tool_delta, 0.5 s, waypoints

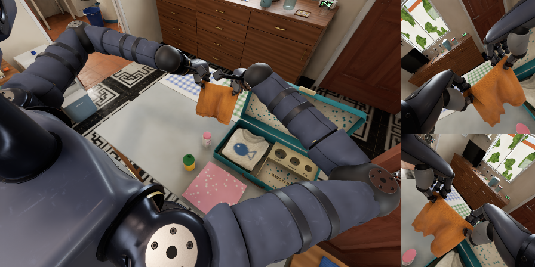R 124 466 522, -8 98 18, 7 -18 98, 3, tips 16 42 122, 23 60 125, 4 60 126, -13 54 122, -28 55 109. L 9 467 568, 18 98 10, -55 18 -81, 3, tips 18 -42 123, 21 -60 126, 4 -59 126, -12 -52 122, -28 -54 109. Base. Camera 765, -1 82 58, 100 1 0

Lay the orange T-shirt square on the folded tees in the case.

R431476494489494510497t505532481i497478491m500488494r500499500l500500500 L566474515509500513497t500481491i499516494m501508496r500499500l500500500 B500500500
